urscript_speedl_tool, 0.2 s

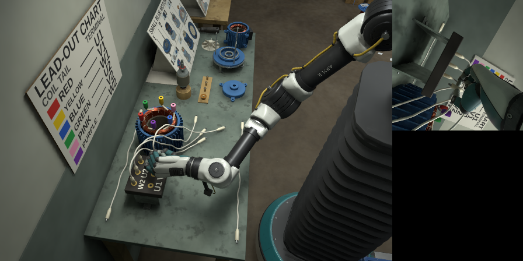R -135 759 544, -56 16 81, -83 -5 -56, 1, tips 18 35 106, 19 56 108, 7 45 63, -10 43 56, -22 42 51. Base. Camera 911, 0 77 64, 100 0 0

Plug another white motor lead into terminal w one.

speedl(in_tool([0.048, -0.003, 0.008, 0.02, -0.04, 0.03]), a=5)
rq_move(255)
set_thumb([0.000, 0.000, 0.000])
set_index([0.000, 0.000, 0.000])
set_middle([0.000, 0.000, 0.000])
set_ring([0.000, 0.000, 0.000])
set_little([0.000, 0.000, 0.000])
set_base([0.000, 0.000, 0.00])
